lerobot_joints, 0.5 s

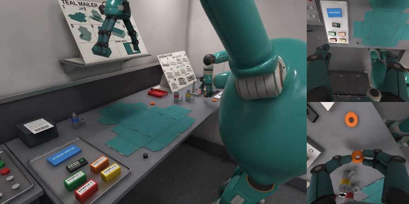R joints 60 79 -60 126 -98 83 101, 345 -284 46, 0 -2 -100, -77 64 -1, 22, tips 0 -22 129, 12 18 131, -12 17 131. L joints -13 145 28 79 -39 95 -78, 395 378 398, 1 0 -100, 0 -100 0, 126, tips 0 75 145, 12 -74 147, -12 -74 147. Torso joints 486. Base. Camera -78 798 461, 57 -72 -38, -78 -62 0
{"right_j1.pos": 59.7, "right_j2.pos": 79.3, "right_j3.pos": -60.2, "right_j4.pos": 126.4, "right_j5.pos": -97.5, "right_j6.pos": 82.5, "right_j7.pos": 100.6, "right_grip.pos": 17, "right_thumb_x.pos": 0.0, "right_thumb_y.pos": -21.7, "right_thumb_z.pos": 129.5, "right_index_x.pos": 11.5, "right_index_y.pos": 17.8, "right_index_z.pos": 130.9, "right_middle_x.pos": -11.5, "right_middle_y.pos": 17.2, "right_middle_z.pos": 130.9, "left_j1.pos": -13.1, "left_j2.pos": 145.0, "left_j3.pos": 27.6, "left_j4.pos": 79.4, "left_j5.pos": -39.0, "left_j6.pos": 94.9, "left_j7.pos": -78.1, "left_grip.pos": 100, "left_thumb_x.pos": 0.0, "left_thumb_y.pos": 75.1, "left_thumb_z.pos": 145.4, "left_index_x.pos": 11.5, "left_index_y.pos": -74.1, "left_index_z.pos": 146.5, "left_middle_x.pos": -11.5, "left_middle_y.pos": -74.1, "left_middle_z.pos": 146.5, "t1.pos": 486.1, "forward.pos": 0.0, "left.pos": 0.0, "turn_left.pos": 0.0}

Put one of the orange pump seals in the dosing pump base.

{"right_j1.pos": 57.0, "right_j2.pos": 86.0, "right_j3.pos": -58.0, "right_j4.pos": 109.5, "right_j5.pos": -91.8, "right_j6.pos": 79.3, "right_j7.pos": 77.4, "right_grip.pos": 6, "right_thumb_x.pos": 0.0, "right_thumb_y.pos": -18.4, "right_thumb_z.pos": 127.7, "right_index_x.pos": 11.5, "right_index_y.pos": 15.0, "right_index_z.pos": 129.7, "right_middle_x.pos": -11.5, "right_middle_y.pos": 14.1, "right_middle_z.pos": 129.6, "left_j1.pos": -13.2, "left_j2.pos": 145.1, "left_j3.pos": 27.6, "left_j4.pos": 79.4, "left_j5.pos": -39.0, "left_j6.pos": 94.9, "left_j7.pos": -78.1, "left_grip.pos": 100, "left_thumb_x.pos": 0.0, "left_thumb_y.pos": 75.2, "left_thumb_z.pos": 145.4, "left_index_x.pos": 11.5, "left_index_y.pos": -74.1, "left_index_z.pos": 146.5, "left_middle_x.pos": -11.5, "left_middle_y.pos": -74.1, "left_middle_z.pos": 146.5, "t1.pos": 486.1, "forward.pos": -0.1, "left.pos": -0.2, "turn_left.pos": 0.0}
